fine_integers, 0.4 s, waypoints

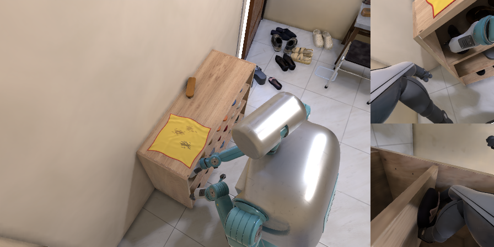R 550 0 447, 85 -4 -53, 5 100 0, 47, tips 14 15 124, 21 78 125, 4 77 125. L 342 111 543, -19 -7 -98, -92 -33 20, 96, tips 15 12 123, 21 -106 124, 4 -106 125. Camera 169 425 1853, 32 -42 -85, -86 -51 -7
54959,-47,44672,568,21268,-291,4749,1399,1485,12400,2105,7752,12521,388,7717,12517,34168,11119,54312,24268,-17077,-1750,9600,1517,1196,12310,2121,-10564,12425,411,-10617,12530

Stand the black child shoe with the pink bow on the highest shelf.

54970,-51,44681,562,21267,-295,4894,1401,1345,12404,2088,7882,12526,416,7884,12529,34167,11118,54326,24261,-17115,-1768,9600,1517,1196,12310,2121,-10564,12425,411,-10617,12530
